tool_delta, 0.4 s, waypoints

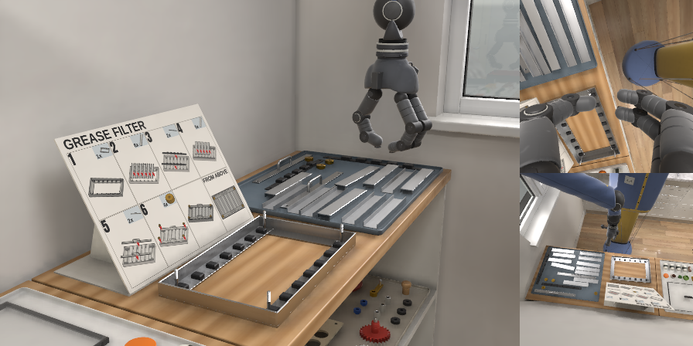R 251 278 1133, 0 100 0, 65 0 -76, 30, tips 0 -27 159, 15 25 160, -15 25 160. Base. Camera 488, 0 28 96, 100 1 0

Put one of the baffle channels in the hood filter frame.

R610427600501500464499t500500500i500500500m500500500 B500500500
